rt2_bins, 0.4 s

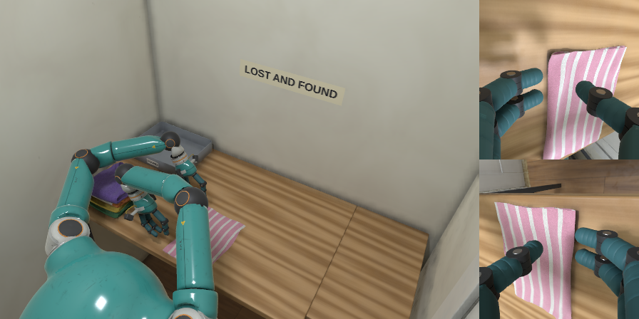R 358 142 880, 3 -50 -86, -6 86 -50, 30, tips 0 -24 146, 12 23 147, -12 23 147. L 578 156 879, 4 -50 -87, 6 -86 50, 31, tips 0 25 146, 12 -23 147, -12 -23 147. Base. Camera -203 -527 1885, 65 42 -63, 57 -82 4

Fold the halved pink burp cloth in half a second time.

0 129 125 129 128 128 132 194 128 128 128 128 128 128 128 128 128 127 127 130 128 128 132 192 128 128 128 128 128 128 128 128 128 128 128 128
